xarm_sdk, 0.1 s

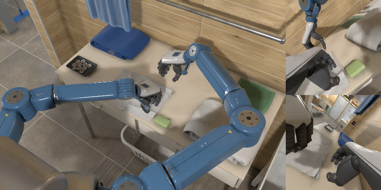R 766 -542 949, 7 7 -100, 71 70 10, 45, tips 21 33 176, 30 100 178, 6 99 178, -18 100 172, -39 103 155. L 596 -411 936, 1 -1 -100, -64 77 -1, 38, tips 21 -37 176, 30 -96 178, 6 -96 178, -18 -97 172, -39 -100 155. Camera -199 -312 2051, 62 -5 -79, -16 -98 -7
right.set_servo_cartesian([766.3, -541.6, 949.4, 174.3, 0.0, 134.6])
right.set_gripper_position(282)
right.move_thumb(21.4, 33.3, 176.4)
right.move_index(29.9, 100.1, 177.6)
right.move_middle(5.7, 99.5, 178.0)
right.move_ring(-18.2, 100.4, 172.4)
right.move_little(-39.0, 103.0, 155.0)
left.set_servo_cartesian([596.4, -411.1, 936.2, -179.5, 0.2, -140.4])
left.set_gripper_position(237)
left.move_thumb(21.4, -37.0, 176.3)
left.move_index(29.5, -96.2, 178.2)
left.move_middle(5.6, -96.3, 177.7)
left.move_ring(-18.0, -97.1, 172.5)
left.move_little(-38.6, -99.9, 154.7)

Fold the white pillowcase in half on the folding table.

right.set_servo_cartesian([767.6, -542.7, 949.5, 174.3, 0.1, 134.6])
right.set_gripper_position(283)
right.move_thumb(21.3, 33.3, 176.4)
right.move_index(29.3, 100.6, 177.6)
right.move_middle(5.8, 99.9, 178.3)
right.move_little(-38.9, 103.1, 155.0)
left.set_servo_cartesian([596.1, -412.3, 935.8, -179.6, 0.1, -138.4])
left.set_gripper_position(234)
left.move_thumb(21.5, -36.9, 176.3)
left.move_index(29.6, -96.2, 178.2)
left.move_middle(5.6, -95.7, 177.7)
left.move_ring(-18.0, -97.5, 172.4)
left.move_little(-38.6, -100.1, 154.8)
